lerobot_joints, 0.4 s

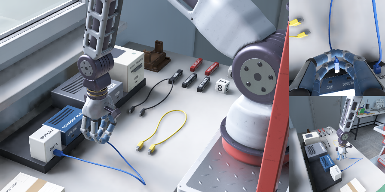R joints 10 57 110 -2 14 -84, 692 -88 805, -2 -1 -100, 24 97 -1, 0, tips 18 -7 144, 18 2 142, -18 11 145, -18 -12 145. Torso joints 537. Base. Camera 20 898 1661, 40 -76 -51, -88 -48 2
{"j1.pos": 10.0, "j2.pos": 57.2, "j3.pos": 110.0, "j4.pos": -2.0, "j5.pos": 13.7, "j6.pos": -84.0, "grip.pos": 0, "thumb_x.pos": 18.4, "thumb_y.pos": -6.9, "thumb_z.pos": 143.8, "index_x.pos": 18.4, "index_y.pos": 1.9, "index_z.pos": 142.3, "middle_x.pos": -18.4, "middle_y.pos": 11.0, "middle_z.pos": 145.1, "ring_x.pos": -18.4, "ring_y.pos": -12.3, "ring_z.pos": 145.3, "t1.pos": 537.4, "forward.pos": 0.0, "left.pos": 0.0, "turn_left.pos": 0.0}

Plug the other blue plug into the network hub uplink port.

{"j1.pos": 8.2, "j2.pos": 57.9, "j3.pos": 109.6, "j4.pos": -1.0, "j5.pos": 12.5, "j6.pos": -94.9, "grip.pos": 0, "thumb_x.pos": 18.4, "thumb_y.pos": 20.7, "thumb_z.pos": 124.1, "index_x.pos": 18.4, "index_y.pos": -34.2, "index_z.pos": 112.3, "middle_x.pos": -18.4, "middle_y.pos": -33.6, "middle_z.pos": 110.8, "ring_x.pos": -18.4, "ring_y.pos": 32.9, "ring_z.pos": 110.9, "t1.pos": 537.5, "forward.pos": 0.1, "left.pos": -0.2, "turn_left.pos": 0.0}
